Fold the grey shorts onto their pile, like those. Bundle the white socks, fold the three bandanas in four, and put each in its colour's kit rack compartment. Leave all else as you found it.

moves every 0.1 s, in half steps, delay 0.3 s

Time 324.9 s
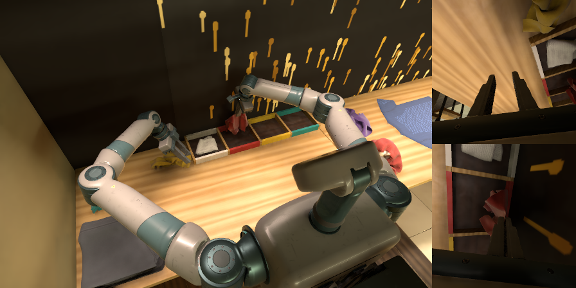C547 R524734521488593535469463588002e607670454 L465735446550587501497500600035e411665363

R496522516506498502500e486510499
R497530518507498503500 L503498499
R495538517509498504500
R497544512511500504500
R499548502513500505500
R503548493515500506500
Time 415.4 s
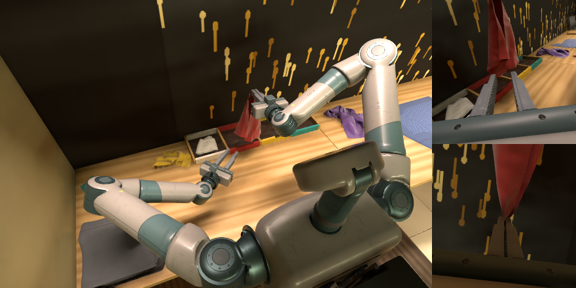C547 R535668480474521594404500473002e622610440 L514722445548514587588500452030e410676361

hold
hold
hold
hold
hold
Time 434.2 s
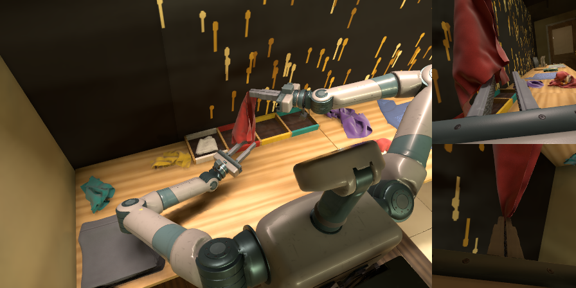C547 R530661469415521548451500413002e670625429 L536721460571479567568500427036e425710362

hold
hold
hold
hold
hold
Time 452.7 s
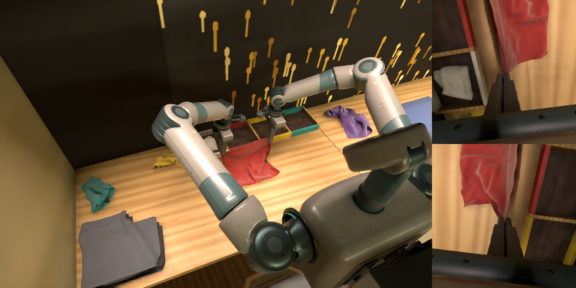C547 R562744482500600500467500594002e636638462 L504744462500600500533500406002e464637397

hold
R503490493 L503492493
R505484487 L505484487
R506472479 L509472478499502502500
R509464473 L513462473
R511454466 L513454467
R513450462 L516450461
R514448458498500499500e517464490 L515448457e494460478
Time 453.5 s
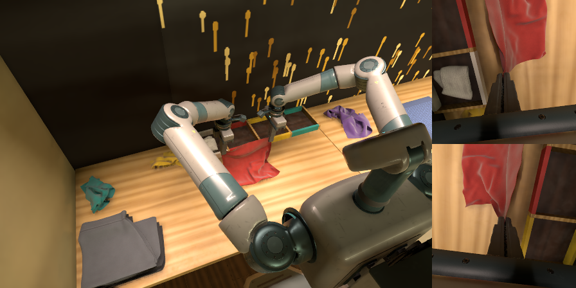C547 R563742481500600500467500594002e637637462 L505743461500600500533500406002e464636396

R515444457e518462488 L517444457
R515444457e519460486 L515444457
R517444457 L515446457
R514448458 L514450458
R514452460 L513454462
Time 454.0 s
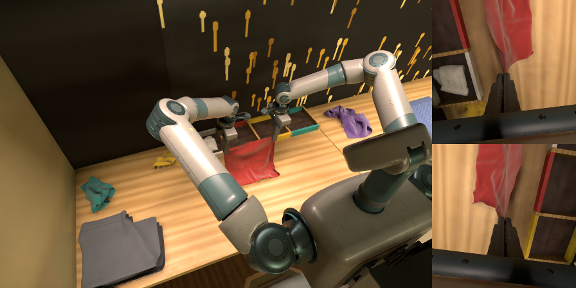C547 R565733474500600500467500594002e642630460 L507733454499600500532500405002e463628392

R511460468 L510460470
R509472473 L508468475
R507482483
L502490490
R501496496
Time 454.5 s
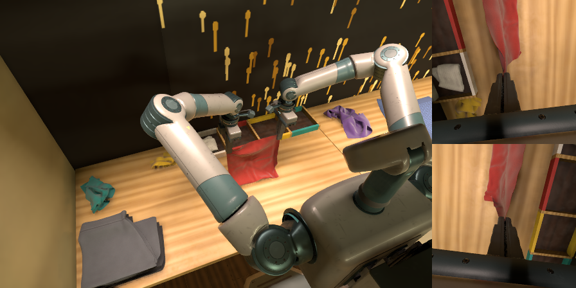C547 R568724467500600500467500594002e646623457 L510724447499600500532500405002e461621387

hold
hold
hold
hold
hold
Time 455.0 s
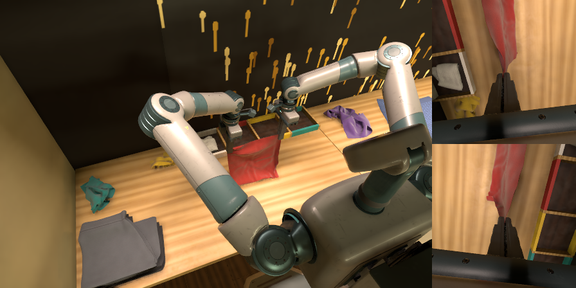C547 R569722465500600500467500594002e647621457 L510722445500600500532500405002e460619385

hold
R498500506 L499500504
R495502513 L496504509
R491506522 L493508519
R489512532 L489514528
R487518538e479520509 L486516535e510522523
R485522543 L486520542e512524524
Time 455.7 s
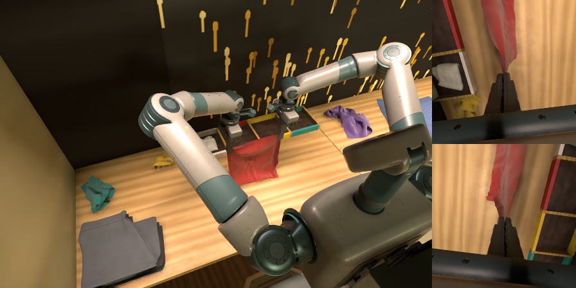C547 R568722466500600500467501594002e647622457 L510722446500600500532500405002e461619386

R483524543502500501500 L485522543
R485528543 L486526546502498501500
R485530543 L484530545
R487532544 L484532545
R488536540 L484536541
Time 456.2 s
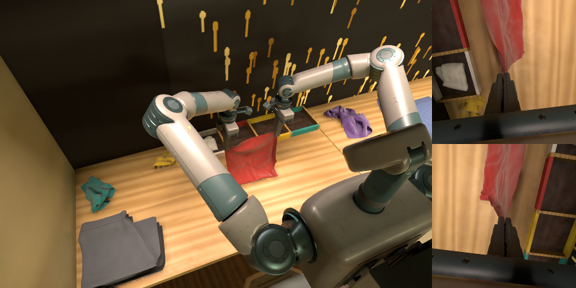C547 R566725473500600499467501594002e643625459 L508725453500600499532499405002e462623389

R487540538 L487538538
R489544534e474536511 L487542532e516540526
R490546530 L489544528e514540525
R491544527 L490544524e513540522
R492542520 L492542520e513540522
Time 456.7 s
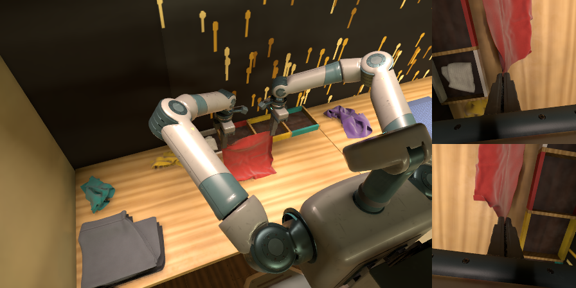C547 R563732482500600499467501594002e639632461 L505732462500600500533500406002e464631394

R493536517 L496536516e510534517
R496528511 L497528512e509528514
R500518506 L498518506e506522511
Le504514506
hold
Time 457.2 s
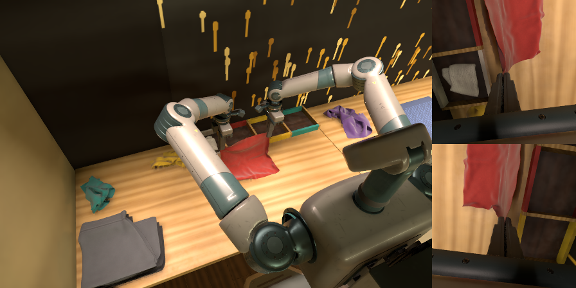C547 R561742488500600500467500594002e634639463 L503741467499600500533500406002e467638399

hold
hold
hold
L501498498
hold
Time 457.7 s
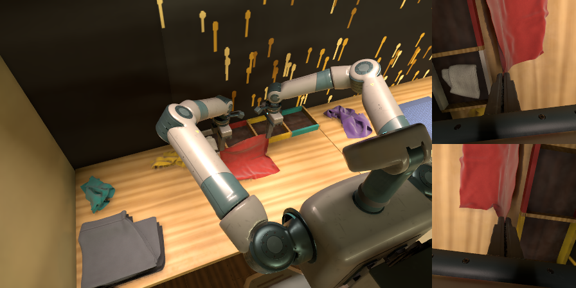C547 R561744489500600500467500594002e634640463 L502743468499600500533500406002e467639399

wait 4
L501498496
R502500490504502501500 L504500491504502501500
R505502483509502504500 L509502484508502501500e486506492
R512504470517500507500e526494500 L513504473516502504500e471502480
R515506463520500508500e539498500 L517506464521500506500e468500477
R519510454526500510500e543502500 L520512456527500509500e465500473
R520514450528500511500e540510501 L521514452529500509500e465506473
R520520450532500511500e540522503 L520520450530500510500e468510477
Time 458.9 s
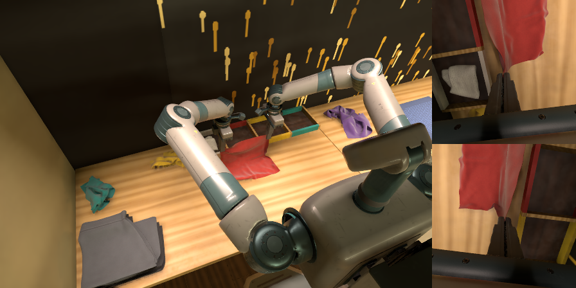C547 R561744487499600504468496595002e636638462 L503744466498600503533504406002e465638398

R519524452532500511500 L520524450532500511500e471524482
R517528453534500511500 L519528452532502511500e468540483
R518530455533500513500 L519530454534502511500e472552489
R516532455532500513500 L517532457532500511500e482556497
R514532454532500513500 L516534459532500511500e488558502
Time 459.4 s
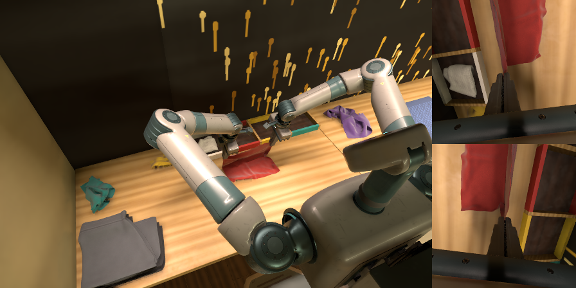C547 R565748478492597523469475592002e644640463 L507747458491597523532524408002e458638392

R513536458530500510500e500580511 L516538461530500510500e493564506
R512540460530500510500e504604510 L516542461530500510500e495576507
R512542464530500510500 L515544463530500510500e499586508
R511546466530500512500 L514546465530500510500
R511546468530500512500e492612499 L516544465530500510500e495618496
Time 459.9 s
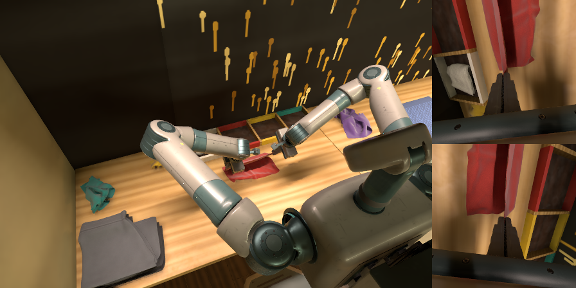C547 R568754470485589544471454584002e646648464 L510754449485589543529546416002e454649391

R511546468528500511500e497620492 L515542467529500509500e500620494
R510546470527500509500e498618488 L514542471527500509500e501624487
R509544473525500508500e502614484 L512542475525500508500e501618481
R509536478520500508500e505598483 L509536478521500506500e504600480
R507528483517500507500e509578482 L507528483517500505500e505574487
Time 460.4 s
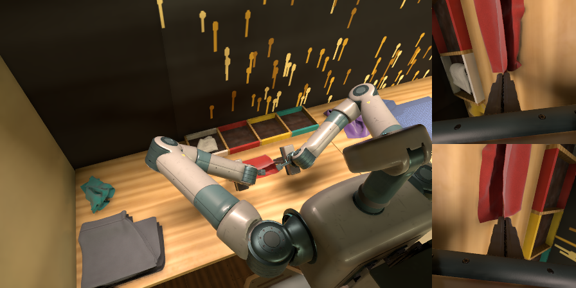C547 R570763463479577560475436573002e645670465 L512763443479578560525563427002e454668392

R504516489e509550488 L504516489
L503508493
hold
hold
hold
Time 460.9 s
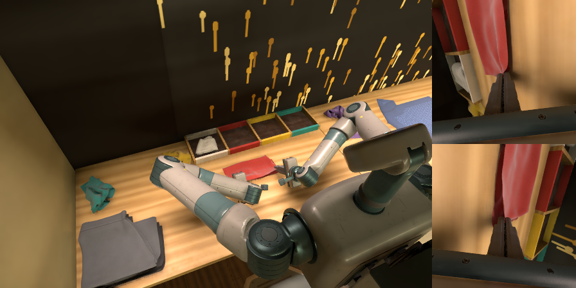C547 R572770459476568570478426564002e646688462 L514770439476568570522574436002e455686389

R499494502500500500514 L499494502500500500514
R498490506500500500524 L498488506502500501524
R499484508 L499484508
R499484504 L499480508
R501478496 L501476498500500500500
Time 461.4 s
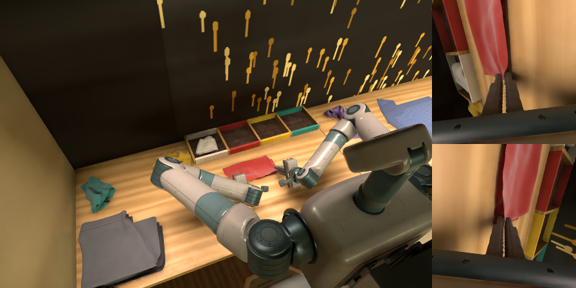C547 R572770459475567570479426563018e646689461 L514770439476567570522574436022e455687389

R505474483 L504472484
R510470470 L508466469
R513464462 L513462462
R514468469499504502500 L510466470495504502500
R514474480496508505500 L506472481490508504504e498464506
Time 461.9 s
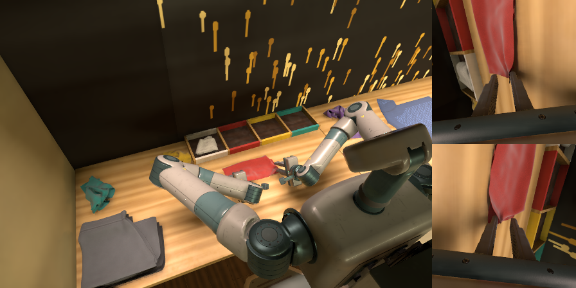C547 R572767459475567570478426564026e647687462 L514766439476567570522574437026e454684389

R515478489490514509500 L503474493483514506500e495442507
R518476492486518514505 L503474497477520508500e491422507
R520472493481522516500 L504470500471524512500
R525470493479526520500e546480499 L506466500467528513507
R523472492477528519500e546482499 L507468503464530514500
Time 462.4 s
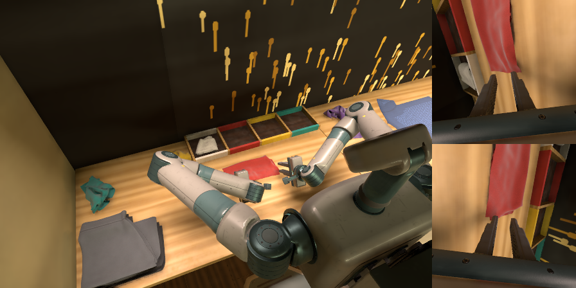C547 R574761455476568569484427567026e648687462 L515760434478570567517571432030e454680389

R523474492477530521504 L509470504463532513500
R519476495477530521500 L511478504463532513500
R517480494477530519500 L513482505463534511507
R516482498480530518500 L514490508467536508500
R513486499483530517500 L513494511471540503500
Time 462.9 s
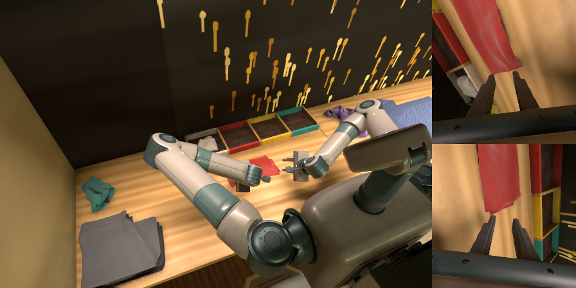C547 R579756453479575562505437578035e656684461 L517755435483582554497554416037e454661392

R511486500485530516500 L511496515474542500500
R509488499485530516500 L512498520475544499505
R509488499485530516500 L513498522477544499500e505468498
R511488500485530516505 L515498527477544497500e504486500
R511488500485530516500 L518498531477544497500e510492506
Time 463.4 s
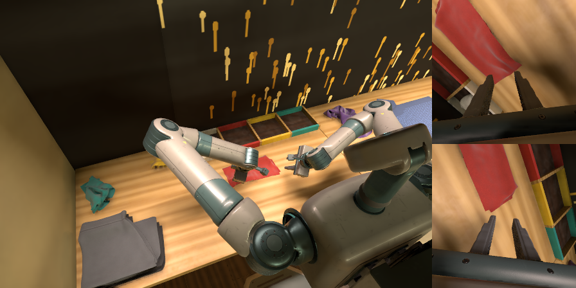C547 R582753453482581556529450582035e663684460 L519753437491592539472535411049e456647392

R511490500486530514500 L518498535477544497506e520490514
R508490501486530514500 L519500540477544499500e533492526
R508492501486530514500 L521500545477544499500e536496529
R509492499485532516500 L522500548477544499500e540510535
R509492499485532516500 L523500550477546499505e543522539
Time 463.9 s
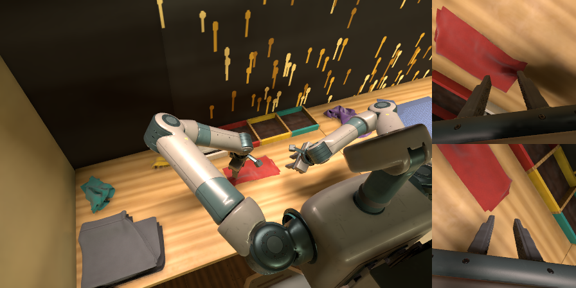C547 R584751454484584551550462578040e668684459 L522754443501597524446521418055e458642393

R507492499485532516500 L524500553477546499500e548534543
R506492500485530516500 L525502555477546497500e551542544
R504494500485530516500 L526504558477544497500
R503494499485530516500 L527504562477544497500
R501496498486528514500e515500495 L526504558477542499500
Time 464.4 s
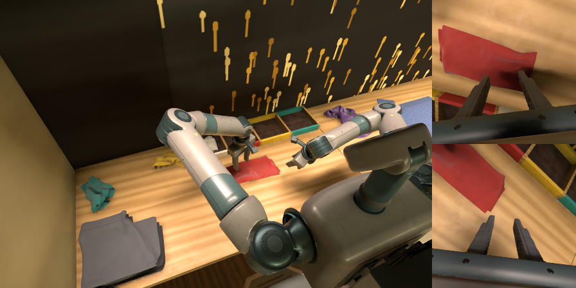C547 R585750454486588546569476568040e671685458 L526754453505600507424509436060e466643399

R501498498487526512505 L526504553479540498506
R501498498489522511500 L522502543483532500500
R500498496493516508500 L517502533489524500500
R500498496496510505500 L510500519494514500500
L505500509
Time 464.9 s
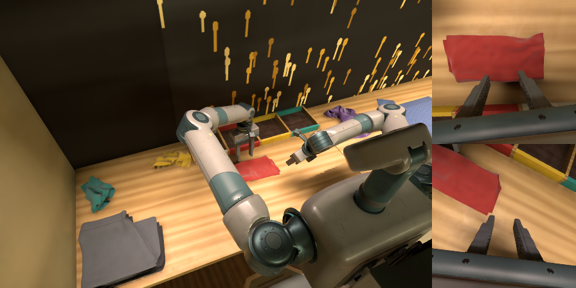C547 R586750454486591540583489555045e675685456 L531755465506599489409501459066e479653409

hold
hold
hold
hold
hold
